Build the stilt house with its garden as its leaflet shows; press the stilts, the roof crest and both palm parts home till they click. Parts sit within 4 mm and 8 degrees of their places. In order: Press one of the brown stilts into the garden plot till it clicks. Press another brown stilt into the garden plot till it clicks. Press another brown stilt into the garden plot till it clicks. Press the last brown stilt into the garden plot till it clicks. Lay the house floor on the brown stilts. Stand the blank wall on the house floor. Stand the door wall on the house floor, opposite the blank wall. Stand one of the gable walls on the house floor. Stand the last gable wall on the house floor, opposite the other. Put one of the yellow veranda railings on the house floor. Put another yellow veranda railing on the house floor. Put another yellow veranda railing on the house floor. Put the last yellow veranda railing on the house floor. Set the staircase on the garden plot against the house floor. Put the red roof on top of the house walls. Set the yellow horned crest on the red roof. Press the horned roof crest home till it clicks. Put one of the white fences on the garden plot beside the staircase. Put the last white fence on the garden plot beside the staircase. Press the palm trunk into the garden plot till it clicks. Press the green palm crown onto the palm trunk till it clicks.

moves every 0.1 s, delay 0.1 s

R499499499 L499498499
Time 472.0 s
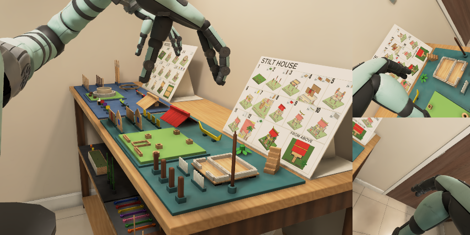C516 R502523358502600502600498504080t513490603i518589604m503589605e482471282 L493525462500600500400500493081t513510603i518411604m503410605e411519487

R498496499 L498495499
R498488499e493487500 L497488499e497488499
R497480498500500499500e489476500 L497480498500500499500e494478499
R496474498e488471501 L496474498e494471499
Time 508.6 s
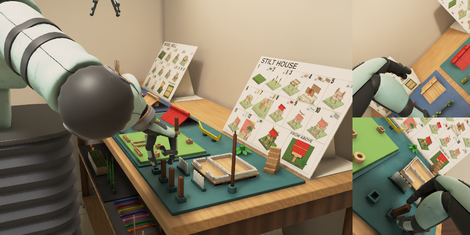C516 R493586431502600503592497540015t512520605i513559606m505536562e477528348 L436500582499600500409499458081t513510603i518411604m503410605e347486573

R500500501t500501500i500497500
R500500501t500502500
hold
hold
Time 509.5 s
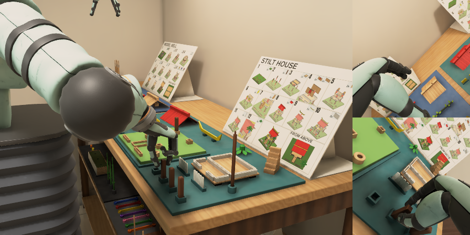C516 R493587432502600503592497540005t513525605i513550606m505536562e477529348 L436500582499600500409499458081t513510603i518411604m503410605e347486573

Rt500505500
Rt500506498i501491497
Rt502517493i504481492m500500498
Rt503527487i506472485m500500497
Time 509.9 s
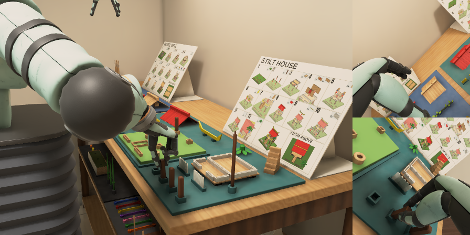C516 R493587432502600503592497540001t513527605i514546606m505536562e477529348 L436500582499600500409499458081t513510603i518411604m503410605e347486573

Rt503529485i506471483
Rt503529486i506470483m500500497
hold
Rm500500497
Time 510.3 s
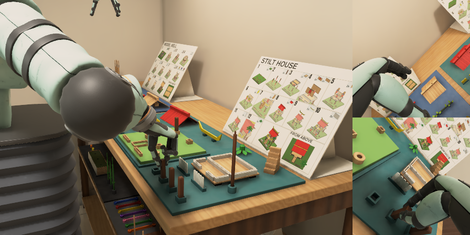C516 R493587432502600503592497540000t513529604i514545606m505536558e477529348 L436500582499600500409499458081t513510603i518411604m503410605e347486573

Rt504528486
hold
R499498499m500500498
R499494499
R499488499
R499482499m500501498
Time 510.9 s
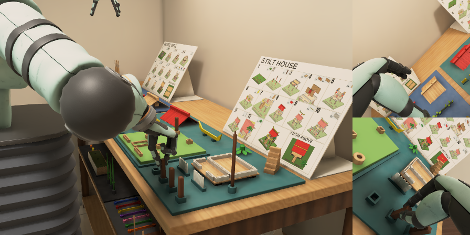C516 R493585432502600503592497540000t513529604i514545606m505537555e477528348 L436500582499600500409499458081t513510603i518411604m503410605e347486573

R499479499
R500479502e508487503
R501481505
R503485508
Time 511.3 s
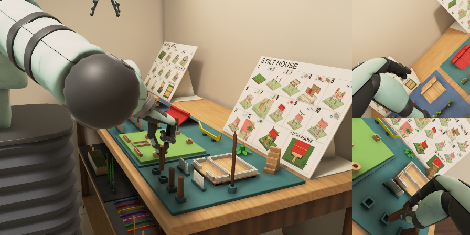C516 R493577433502600503592497540000t511530604i514545606m505538553e480523349 L436499581500600500409500458081t513510603i518411604m503410605e347486573

R504490513
R506494519
R507497524t507527487
R509498529
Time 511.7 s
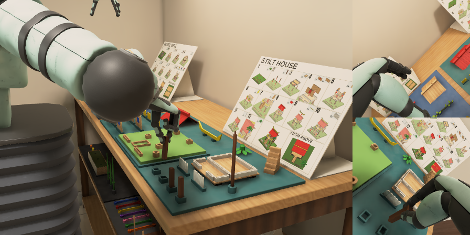C516 R495573438502600502592498540000t510530604i514545606m505538553e484525354 L436500581499600500409499458081t513510603i518411604m503410605e347486573

R510499533
R510499534
R509499534t509527487i506470482
R509499533
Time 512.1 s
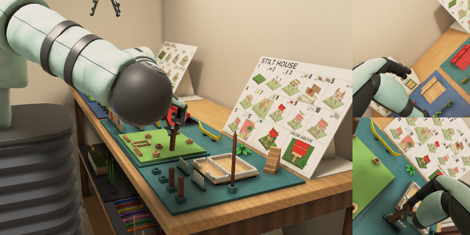C516 R500574454501600502592498540000t510530604i514545606m505538553e490531373 L436500582499600500409499458081t513510603i518411604m503410605e347486573

R510498533
R510498534
R510498533
R510498530
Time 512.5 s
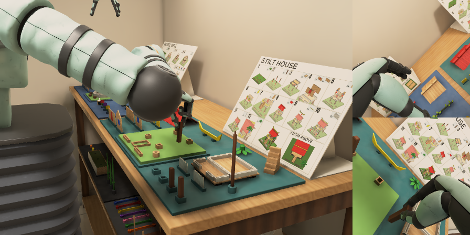C516 R505573470501600502592498540000t512530604i514545606m505538553e493533388 L436500582499600500409499458081t513510603i518411604m503410605e347486573

R509499528
R508499524
R507499521e502496521
R505501517
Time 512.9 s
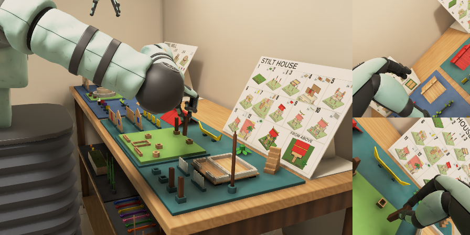C516 R509574481501600502592498540000t514529604i514545606m505538553e494533397 L436500582499600500409499458081t513510603i518411604m503410605e347486573

R504503513i506471484
R503506508
R501509504
R500508501
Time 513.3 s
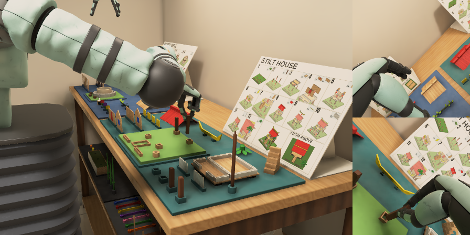C516 R511576488501600502592498540000t518530604i514545606m505538553e493533403 L436500582499600500409499458081t513510603i518411604m503410605e347486573

R500505499t499527487i507470483
hold
hold
R499499498
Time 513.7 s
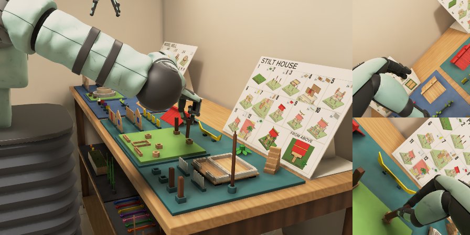C516 R511579488502600502592497540000t519530604i514545606m505538553e493534404 L436500582499600500409499458081t513510603i518411604m503410605e347486573

Rt497526487i507470482
hold
R500498499
R500498499500499500500t495522490i505474486
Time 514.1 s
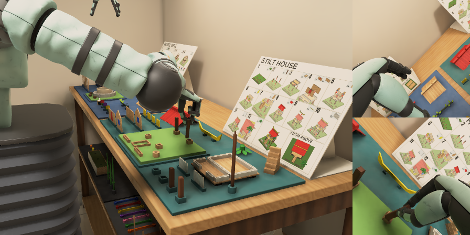C516 R511579488502600502592497540000t519530604i514545606m505538553e493534403 L436500582499600500409499458081t513510603i518411604m503410605e347486573

R500498499500497499500t494519492i504477489
R501498498501496498500t494516494i504480491
R501498497501496498500t496515495i503481492
R500498497501497499500t501514495i503482492
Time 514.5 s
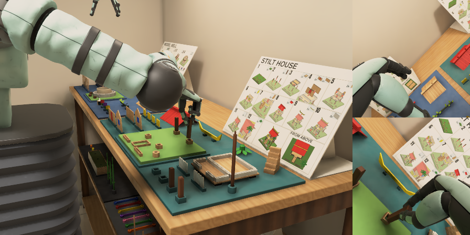C516 R512579488503600503590496544000t511529604i514545606m505538553e493534402 L436500582499600500409499458081t513510603i518411604m503410605e347486573

Rt504513496i503484494
R500499499t506513496i502486494
Rt506513496i503487495
Ri502488495
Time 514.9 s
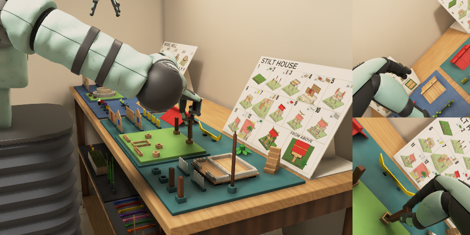C516 R512579488504600504589495546001t510526605i515543605m505538553e493534401 L436500582499600500409499458081t513510603i518411604m503410605e347486573

Ri501490496
Rt504513496
hold
hold
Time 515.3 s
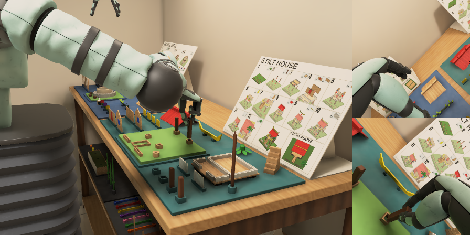C516 R512579488504600504589495546001t512527604i515544606m505538553e493534401 L436500582499600500409499458081t513510603i518411604m503410605e347486573

R499499499500504500500
R499499499500508500500
R500500500500511499500
R499500500500513499500
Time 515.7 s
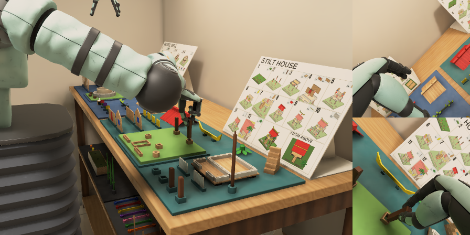C516 R512579488504600503592495538001t512527604i515544606m505538553e493535403 L436500582499600500409499458081t513510603i518411604m503410605e347486573

R499500499500512499500
R499499500500509500500t504513497
R500499499500505500500
hold
